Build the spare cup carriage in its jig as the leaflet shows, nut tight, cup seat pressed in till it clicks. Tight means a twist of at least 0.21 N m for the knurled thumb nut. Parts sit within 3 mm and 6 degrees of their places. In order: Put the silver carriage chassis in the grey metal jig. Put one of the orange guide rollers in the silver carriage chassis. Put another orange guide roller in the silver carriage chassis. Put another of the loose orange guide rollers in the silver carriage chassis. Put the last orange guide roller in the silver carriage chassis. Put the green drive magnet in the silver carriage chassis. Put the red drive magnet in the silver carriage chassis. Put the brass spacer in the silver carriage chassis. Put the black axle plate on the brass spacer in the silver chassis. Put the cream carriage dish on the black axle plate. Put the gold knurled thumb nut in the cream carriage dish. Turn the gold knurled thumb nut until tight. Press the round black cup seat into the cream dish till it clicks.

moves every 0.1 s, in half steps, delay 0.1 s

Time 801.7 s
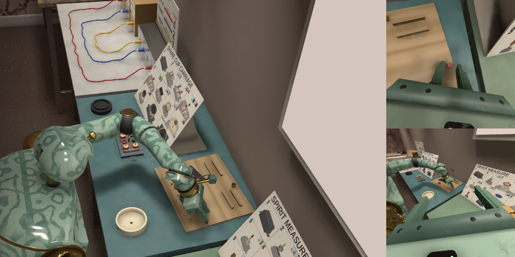C540 R492759419540522589591476466110e494816370 L546831522550587496492500400028e471781577

L504520500
hold
hold
L500498500
L500498500500500500472
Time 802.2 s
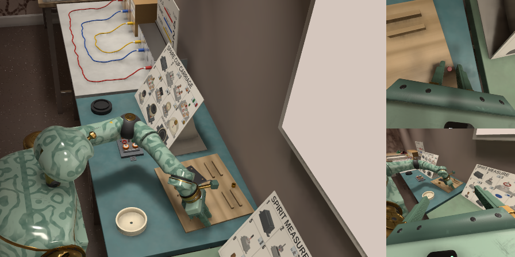C540 R492759419540522589591476466110e494816370 L547835522550587496492500400028e471782577

hold
hold
hold
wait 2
L500476500
L496450502
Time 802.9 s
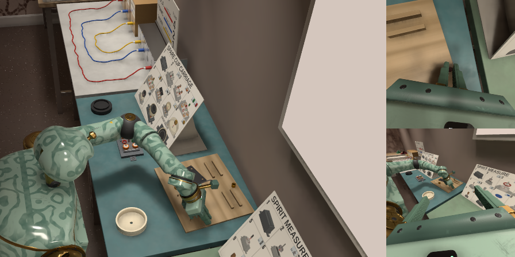C540 R492759419540522589591476466110e494816370 L547835522550587496492500400011e471781577

L487430513500498500500
L472424530e476448532
L453448553500494500500
L435478576500490500500
L428496584501490502500
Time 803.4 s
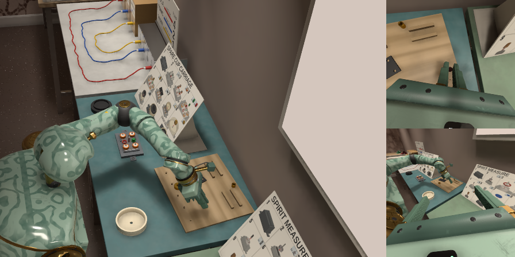C540 R492759419540522589591476466110e494816370 L539819531551586498495500400011e462772588

L427500582501490502500
L425502583501490502500
L425502583501490502500
L425500583501488502500
L425500583501488502500
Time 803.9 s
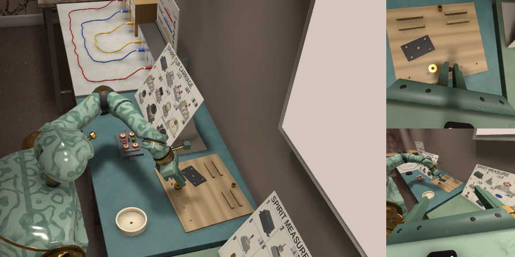C540 R492759419540522589591476466110e494816370 L519819553550586502505500400011e438772605

L426500585501490502500
L426502585500490500500
L425502583500490500500
L425500583501488502500
L427500582501488502500
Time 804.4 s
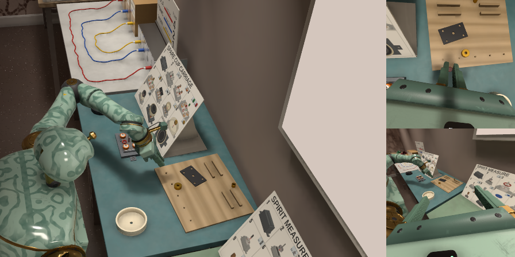C540 R492759419540522589591476466110e494816370 L498819576550586507515499401011e408775612

L427500582501490502500
L426500585501490502500
L427500582503490501500
L427500582503488501500
L428502579500488500500e415512469
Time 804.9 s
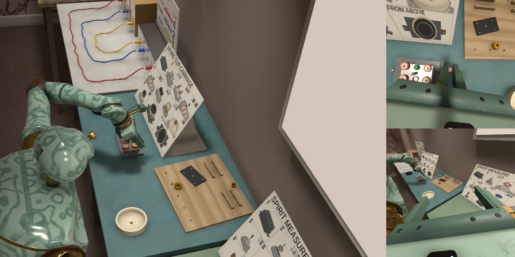C540 R492759419540522589591476466110e494816370 L478819599549586513525500403011e379776607

L436514573500490500500e430514468
L448526560500494500500e448512473
L467536537501496502500
L485538514
L496524504
